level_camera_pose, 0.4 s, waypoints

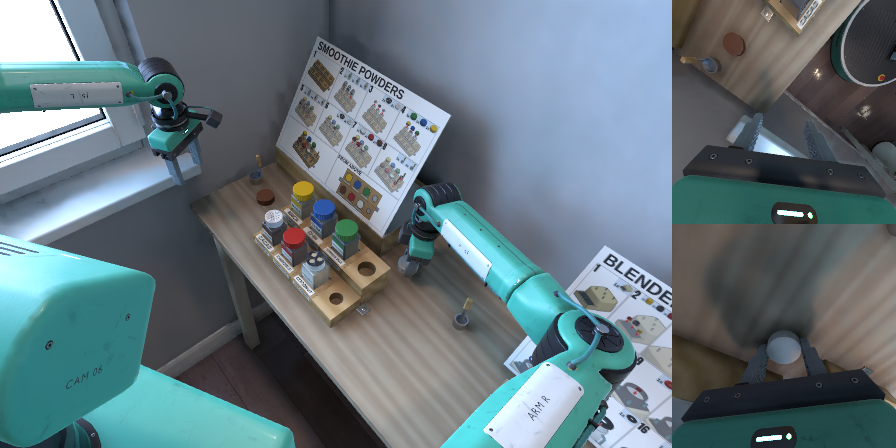R 186 805 592, -12 99 2, -17 0 -99, 47. L -312 633 712, 0 100 0, -35 0 -94, 62. Base. Camera 1624, 2 75 66, 100 -2 0
R547701398488599502483500401047 L422658428500600500465500406062 B500500500

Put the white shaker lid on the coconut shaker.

R547699398488599502483500401044
